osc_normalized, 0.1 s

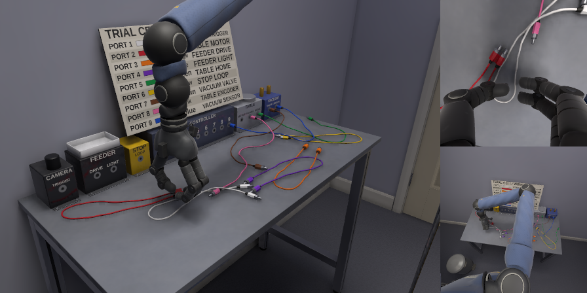R 688 -92 45, 1 -1 -100, -98 22 -1, 15, tips 0 -19 158, 15 18 160, -15 18 159. Camera 329 552 505, 33 -85 -41, -93 -36 0

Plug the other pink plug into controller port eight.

[-0.014, -0.025, -0.053, 0.009, -0.002, -0.017, 0.91, 0.000, 0.000, 0.000, 0.000, 0.000, 0.000, 0.000, 0.000, 0.000]
